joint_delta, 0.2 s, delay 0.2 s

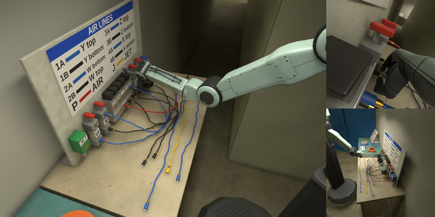R joints -26 40 53 -33 -70 84, 793 242 49, 20 18 -96, 68 -74 0, 10, tips 22 35 128, 23 77 130, 8 52 89, -14 49 80. Torso joints 705. Base. Camera -136 604 762, 66 -36 -66, -48 -88 0

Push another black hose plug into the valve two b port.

R530464643508393485501t501500500i500500500m500500500r500500499 B500500500
